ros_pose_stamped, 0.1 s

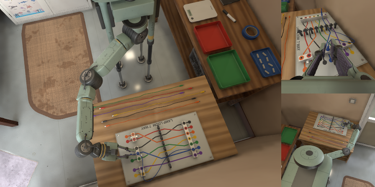R 847 -184 96, 30 81 -50, 94 -34 0, 14. Base. Camera 851 -136 1038, -31 8 -95, 26 96 0
pose: {position: {x: 0.8469, y: -0.1839, z: 0.0959}, orientation: {x: -0.711, y: -0.497, z: -0.409, w: 0.284}}
gripper: {position: 0.0145}
base: {forward: 0.0000, left: 0.0000, turn_left: 0.000}

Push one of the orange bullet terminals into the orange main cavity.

pose: {position: {x: 0.8455, y: -0.1807, z: 0.1032}, orientation: {x: -0.713, y: -0.501, z: -0.402, w: 0.280}}
